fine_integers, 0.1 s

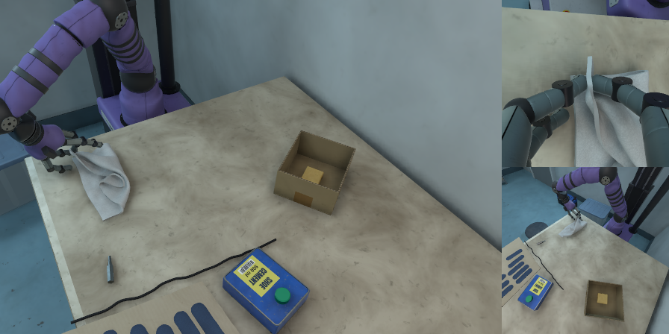R 288 -286 31, -22 46 -86, 5 88 47, 0, tips 19 -4 145, 18 12 145, -18 75 147, -18 -25 147. Camera 1158 -376 801, -55 44 -71, 56 83 8
28766,-28619,3115,114,-28323,-7073,48,1872,-437,14455,1842,1211,14465,-1842,7456,14652,-1842,-2464,14674

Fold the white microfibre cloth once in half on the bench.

28741,-28615,3109,117,-28322,-7073,0,1866,-717,14378,1842,1133,14331,-1842,7450,14657,-1842,-2492,14694
